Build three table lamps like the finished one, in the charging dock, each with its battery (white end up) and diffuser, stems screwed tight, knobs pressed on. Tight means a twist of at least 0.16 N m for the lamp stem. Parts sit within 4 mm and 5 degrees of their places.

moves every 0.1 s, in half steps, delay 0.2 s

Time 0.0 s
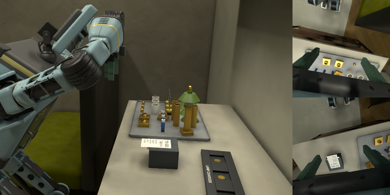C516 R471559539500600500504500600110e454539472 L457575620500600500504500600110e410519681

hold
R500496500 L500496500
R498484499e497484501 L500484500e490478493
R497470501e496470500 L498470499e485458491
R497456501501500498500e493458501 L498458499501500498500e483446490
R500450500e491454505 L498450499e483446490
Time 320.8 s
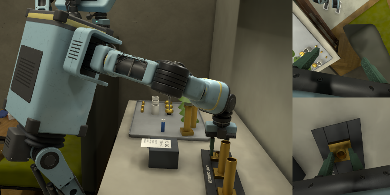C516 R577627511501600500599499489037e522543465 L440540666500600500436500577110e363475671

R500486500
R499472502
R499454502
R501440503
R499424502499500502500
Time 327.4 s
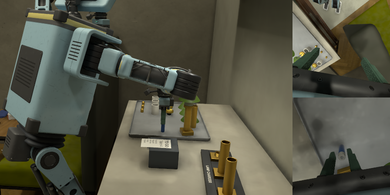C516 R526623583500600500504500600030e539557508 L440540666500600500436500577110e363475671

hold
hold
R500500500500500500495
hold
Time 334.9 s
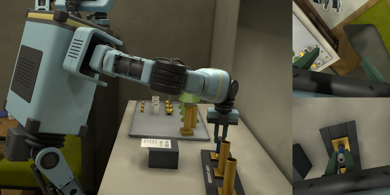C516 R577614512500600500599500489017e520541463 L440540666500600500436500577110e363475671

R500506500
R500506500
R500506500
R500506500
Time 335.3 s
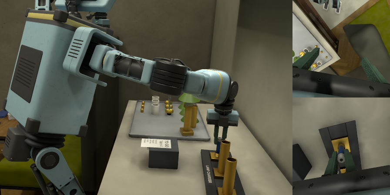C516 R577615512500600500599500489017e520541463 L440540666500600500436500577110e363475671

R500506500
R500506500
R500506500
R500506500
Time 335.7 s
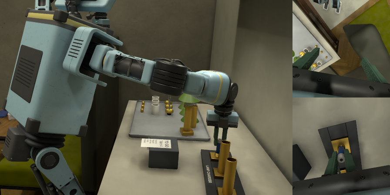C516 R577617512500600500599500489017e520541463 L440540666500600500436500577110e363475671

R500504500
R502504501
R502506501
R500500500
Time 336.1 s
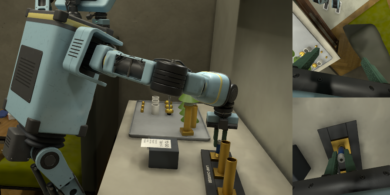C516 R577618512500600500599500489017e520542463 L440540666500600500436500577110e363475671

hold
hold
hold
hold
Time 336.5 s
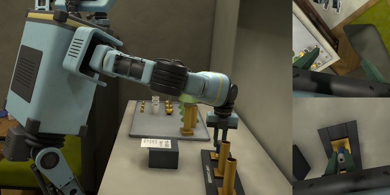C516 R577618512500600500599500489017e520541463 L440540666500600500436500577110e363475671

hold
R500500500500500500517
hold
hold
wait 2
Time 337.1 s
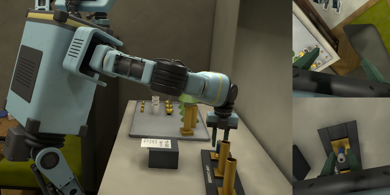C516 R577618512500600500599500489034e520541463 L440540666500600500436500577110e363475671

hold
R500488500
R500472500500500500505
R500456500
R500442500
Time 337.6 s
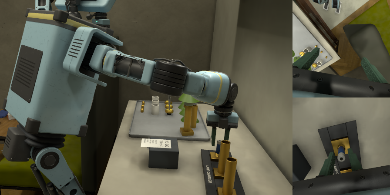C516 R577615512500600500599500489039e520541463 L440540666500600500436500577110e363475671

R498426499
R495412502
R492406512
R491406524499500502504
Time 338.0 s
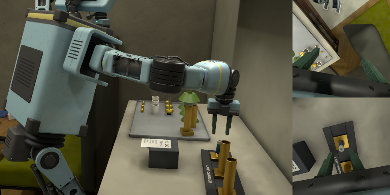C516 R576599512500600500599500489039e518538461 L440540666500600500436500577110e363475671

R489410543499504502500
R488416559500508500500
R485430575498510499500
R483442585497512501504
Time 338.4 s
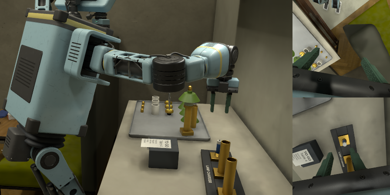C516 R574580520500600500599500486043e522538465 L440540666500600500436500577110e363475671

R483452589499512502500e545498560
R483456594502512501500
R484462596500514500500
R485468599500514500500e539490578
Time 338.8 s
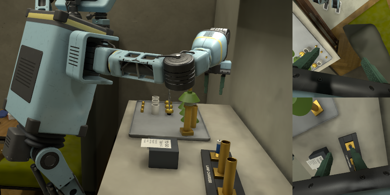C516 R570568539500600500597500477047e531538477 L440540666500600500436500577110e363476671

R489480601500512500500e533476577
R493488605500512500505e528468577
R494496603500512500500e525468580
R495500601500512500497
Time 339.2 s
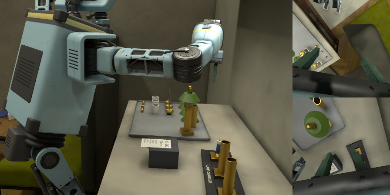C516 R568563561500600500595500468052e539533494 L440540666500600500436500577110e363475670

R498496600503512499500
R498504600500512500500
R499510601500512500500
R500522599501512498500
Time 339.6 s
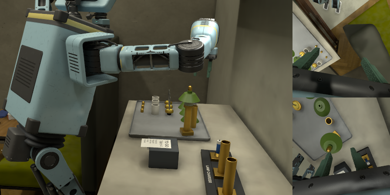C516 R567563583500600499591500459049e542530514 L440540666500600500436500577110e363476671

R500548581501508498500
R499572555501504498500e499522541
R503582528
R505574509
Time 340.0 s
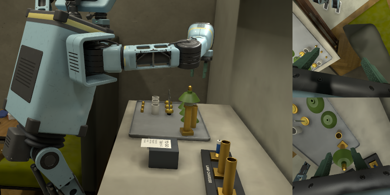C516 R566573600500600499589500454049e542533529 L440540667500600500436500577110e363476671

R504564502
R499552502
R497538501
R497528501
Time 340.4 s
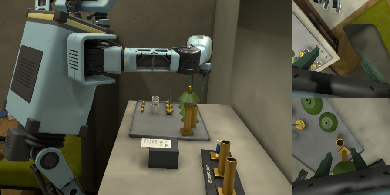C516 R567587602500600499588499453049e542539529 L440540666500600500436500577110e363476671

R498514499
hold
hold
hold
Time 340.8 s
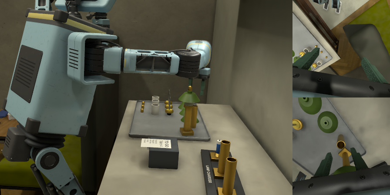C516 R566591602500600500589499454049e542541529 L440540666500600500436500577110e363476671

Re500492500
Re500476500
R502500501e500464500
Re500462500
Re499464502
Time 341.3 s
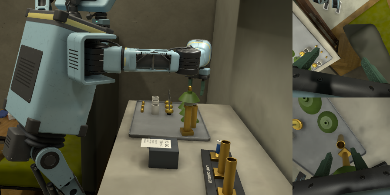C516 R567591602501600500589499453049e542536529 L440540666500600500436500577110e363475671

Re497462501
Re497462503
Re496464505
Re493464506
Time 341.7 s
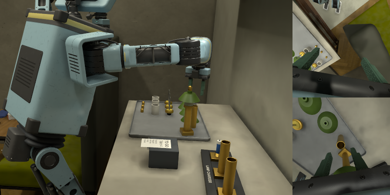C516 R567591602500600500588499453049e542528529 L440540666500600500436500577110e363476671

hold
hold
hold
hold
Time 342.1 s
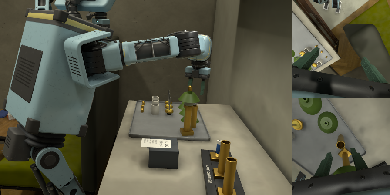C516 R566591602500600500589500454049e541524530 L440540666500600500436500577110e363475671

hold
hold
R500504500
R500508500
R500512500
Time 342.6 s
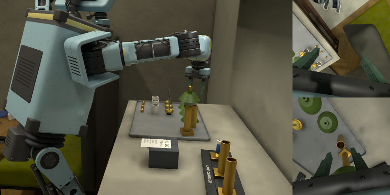C516 R567591602500600500589499454049e541524530 L440540666500600500436500577110e363475671

R500512500
R500512500
R500510500500500500503
R500510500
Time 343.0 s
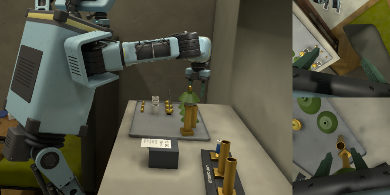C516 R567593602500600500589499454049e541525530 L440540666500600500436500577110e363475671

R500512500
R500512500500500500496
R500512500
R499512502
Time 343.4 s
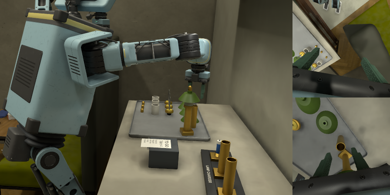C516 R567596602500600500589499454052e541526531 L440540666500600500436500577110e363475671

R499512502
R500510500
R500510500e499498502
R500510500
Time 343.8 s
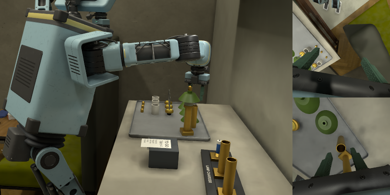C516 R566598602500600500589500453048e541528531 L440540666500600500436500577110e363475671

R499510502502500501503
R499512502
R500512500500500500496
R500512500
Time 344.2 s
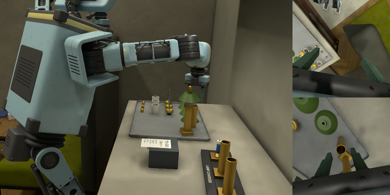C516 R566600602500600500589500453051e541528531 L440540666500600500436500577110e363475671

R499512502
R499512502
R500512500
R501512498
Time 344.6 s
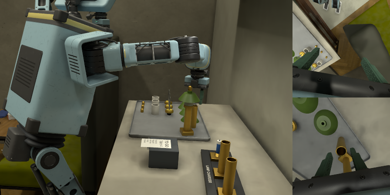C516 R566603602500600500589500453047e541529532 L440540666500600500436500577110e363475671

R501512498
R500512500
R500512500
R500512500
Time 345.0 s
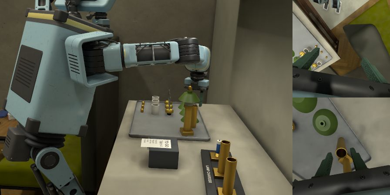C516 R566606602500600500589500453047e541531532 L440540666500600500436500577110e363475671

R500512500
R498512499
R498510499
R500510500
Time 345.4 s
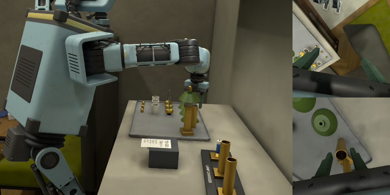C516 R566608602500600500589500454047e541532532 L440540666500600500436500577110e363475671

R500508500
hold
hold
R500500500
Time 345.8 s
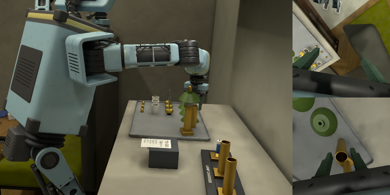C516 R566610602500600500589500454047e541533532 L440540666500600500436500577110e363475671

hold
R500500500500500500492
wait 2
R500500500500500500492
hold
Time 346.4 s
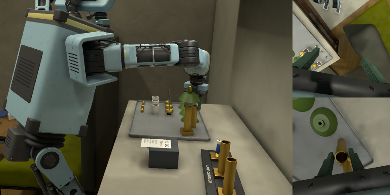C516 R566610602500600500589500453039e541533532 L440540666500600500436500577110e363475671

R500500500500500500492
hold
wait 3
R501488503
R503474503
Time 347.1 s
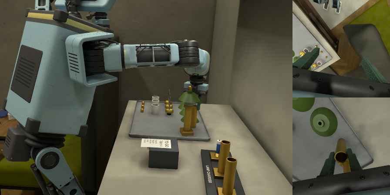C516 R566610602500600500589500453031e541533532 L440540666500600500436500577110e363475671

R504456506
R505442509
R506428511
R508418510
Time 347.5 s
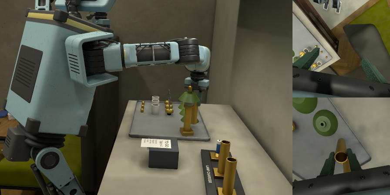C516 R567602603500600500588500453031e541529533 L440540666500600500436500577110e363475671

R519416502e493462506
R536420490499498502500
R555436472499494502500
R567454456500490500500
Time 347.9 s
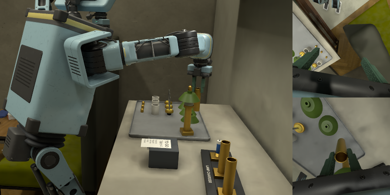C516 R571584604500600500589500454031e540522534 L440540666500600500436500577110e363475670

R564468437501490498500
R549478423500490500500
R527488409500490500500
R510494403500490500500
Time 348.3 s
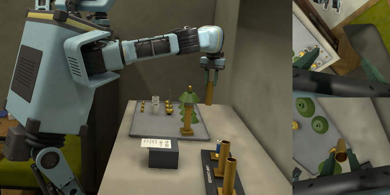C516 R584577591499600500592501461031e540521528 L440540666500600500436500577110e363475671

R499496402500490500500e495494405
R494496403500490500500
R492498404500490500500
R492496404500490500500
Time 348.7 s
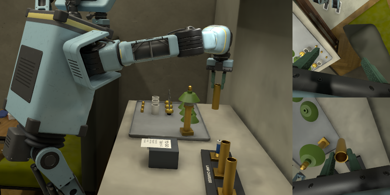C516 R585576570500600500595500468031e540520507 L440540666500600500436500577110e363476671

R490500403499490502500
R488502402499490502500
R486504401499490502500
R486504403500490500500
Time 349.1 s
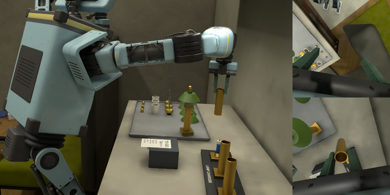C516 R583576549500600500597500475031e535523488 L440540666500600500436500577110e363476671

R485502405500490500500
R483502408498490499500
R483504417499490502500
R486506430499492502500
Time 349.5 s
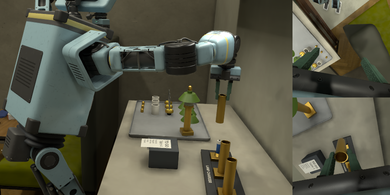C516 R580576528500600500598500483031e527530472 L440540666500600500436500577110e363476671

R489506442500494500500
R488504455500496500500
R492502465500496500500
R496502476
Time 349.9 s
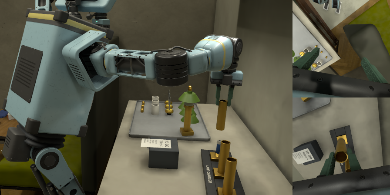C516 R577578515500600500599500488031e521535464 L440540666500600500436500577110e363476671

R497502488
hold
hold
hold
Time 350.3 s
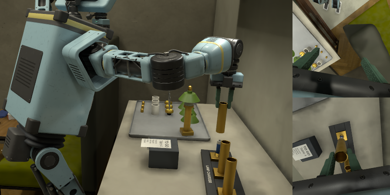C516 R576578512500600500599500489031e519536462 L440540666500600500436500577110e363476671

R500504500
R500508500
R500510500
R500512500
R501512498
R501510498
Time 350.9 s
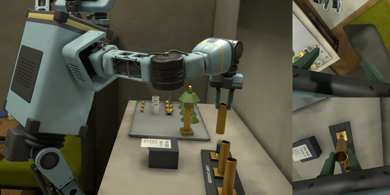C516 R576580512500600500599500489031e519536461 L440540666500600500436500577110e363476671

R501510498
R500510500
R500510500498498499500
R501510498
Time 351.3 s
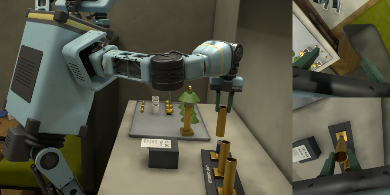C516 R576583511500600500599500489031e519537461 L440540666500600500436500577110e363476671

R501512498
R501512498
R500510500
R500508500
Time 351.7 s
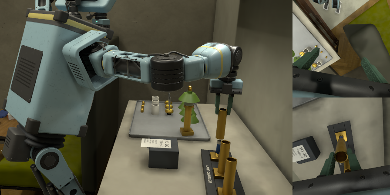C516 R577585511500600500599500490031e519537461 L440540666500600500436500577110e363476671

R500510500
R500510500
R500510500
R500510500
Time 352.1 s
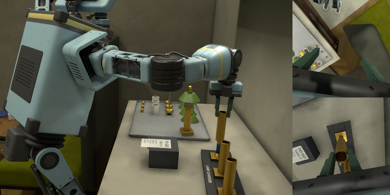C516 R577587511500600500599500490031e518537461 L440540666500600500436500577110e363476671

R500512500
R500512500
R500510500
R500510500
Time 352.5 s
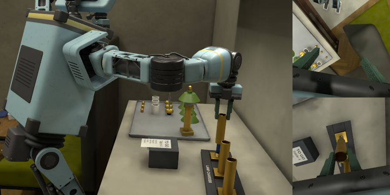C516 R577590511500600499599500490031e518537461 L440540666500600500436500577110e363476671

R500510500
R500510500
R500510500
R500512500
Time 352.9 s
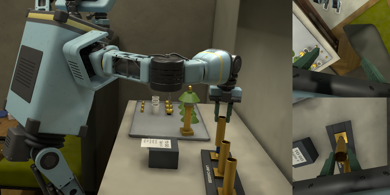C516 R577592511500600500599500490031e518538461 L440540666500600500436500577110e363476671

R500512500
R500510500
R502510501
R500510500
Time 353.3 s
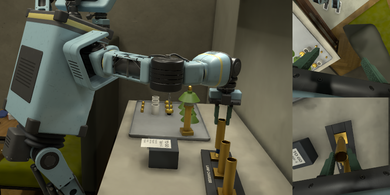C516 R577595511500600500599500490031e518538461 L440540666500600500436500577110e363476671

R500510500
R498510499
R500508500
hold
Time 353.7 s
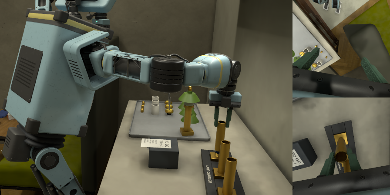C516 R577597511500600500599500490031e518538461 L440540666500600500436500577110e363476671

hold
hold
R497500501
hold
R498502499
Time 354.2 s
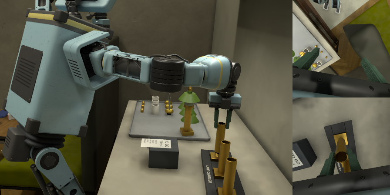C516 R577598511500600500599500490031e518538461 L440540666500600500436500577110e363476671

R500504500
R500504500
R499504502
R499504502
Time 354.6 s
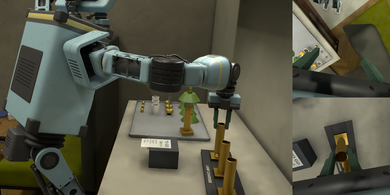C516 R577599511500600500599500490031e518538461 L440540666500600500436500577110e363476671

R500504500
hold
R500504500
R500504500
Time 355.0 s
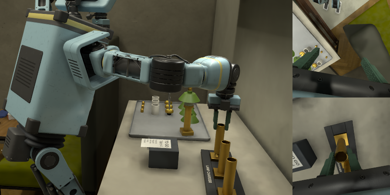C516 R576600511500600500599500490031e519538461 L440540666500600500436500577110e363476671

R500504500
R500504500
R500504500
R500504500
